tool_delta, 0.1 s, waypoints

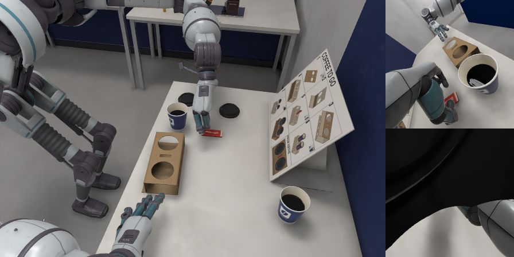R -118 696 289, 17 98 15, 16 -17 97, 35, tips 72 128 92, 38 177 120, 6 189 126. L 45 682 730, 14 99 -2, 14 0 99, 24, tips 24 -28 133, 25 -89 135, 9 -54 93. Camera 1521, 0 69 72, 100 0 0

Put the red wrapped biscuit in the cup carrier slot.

R500500500500500500499t500500500i500499500m500500501 L500499509500501500499t500499500i500499501m500500500
